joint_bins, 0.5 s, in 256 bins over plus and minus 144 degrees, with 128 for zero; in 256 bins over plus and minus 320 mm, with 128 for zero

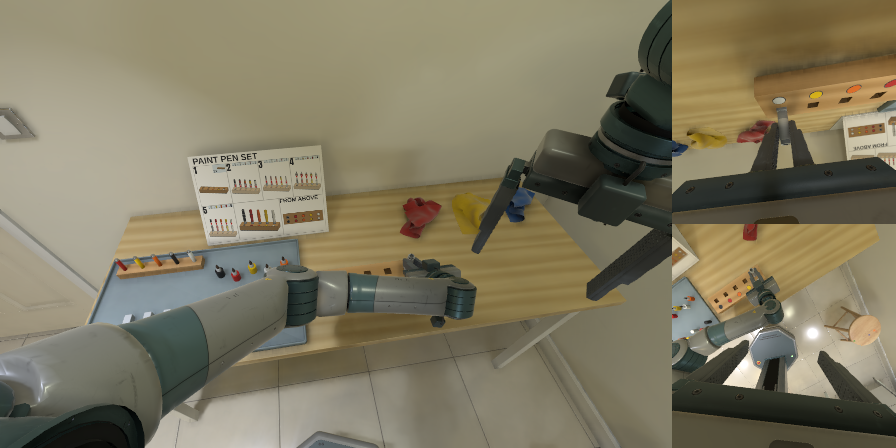R joints 101 46 -73 136 -66 101 -66, 393 -201 488, 0 0 -100, -34 -94 0, 128. L joints 46 -8 -86 70 -4 -93 100, 653 -110 91, 73 25 -63, -33 95 0, 19. Torso joints 885. Base. Camera 132 12 808, 65 13 -75, 19 -98 0

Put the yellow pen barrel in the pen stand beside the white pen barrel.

128 128 128 128 128 128 128 255 128 128 128 128 128 128 128 83 128 128 128 128
